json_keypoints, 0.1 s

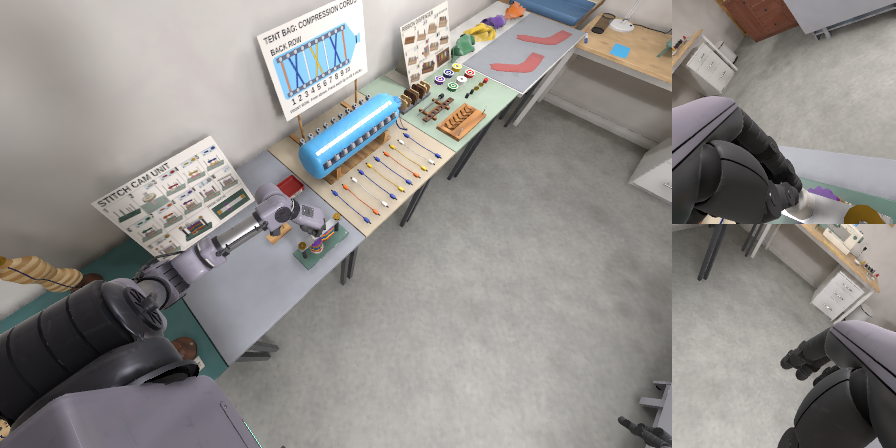R 455 -424 328, 0 0 -100, 100 0 0, 96, tips 15 -12 123, 26 105 124, 5 106 125, -16 106 122, -40 102 103. L 417 363 143, 2 1 -100, -70 71 -1, 0, tips 15 -46 123, 21 -52 125, 5 -48 123, -12 -43 56, -28 -40 51. Base. Head 45 62. Camera 206 46 916, 33 33 -88, 71 -71 0
{"right": {"points": [455.2, -424.3, 448.1, 397.2, -424.2, 328.1, 513.2, -424.2, 328.1], "thumb": [15.0, -12.0, 123.1], "index": [25.9, 105.4, 124.4], "middle": [5.0, 106.2, 125.3], "ring": [-16.1, 106.2, 121.7], "little": [-39.7, 102.0, 103.2]}, "left": {"points": [414.7, 362.6, 262.7, 410.4, 370.4, 142.7, 424.5, 356.2, 142.9], "thumb": [14.8, -46.2, 122.8], "index": [20.9, -52.4, 125.4], "middle": [5.0, -48.4, 123.4], "ring": [-11.8, -43.2, 55.6], "little": [-27.7, -39.9, 50.5]}, "base": [0.0, 0.0, 0.000], "head": [0.786, 1.083]}

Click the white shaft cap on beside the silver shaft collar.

{"right": {"points": [455.1, -424.8, 448.8, 397.1, -424.8, 328.8, 513.1, -424.8, 328.8]}, "left": {"points": [413.1, 364.1, 248.8, 408.0, 372.6, 128.8, 422.2, 358.4, 128.8], "thumb": [18.9, -71.8, 109.0], "index": [19.9, -36.6, 118.3], "middle": [5.0, -37.3, 117.3], "ring": [-11.6, -43.3, 55.6], "little": [-27.5, -40.0, 50.5]}, "base": [0.2, 0.0, 0.000], "head": [0.788, 1.080]}
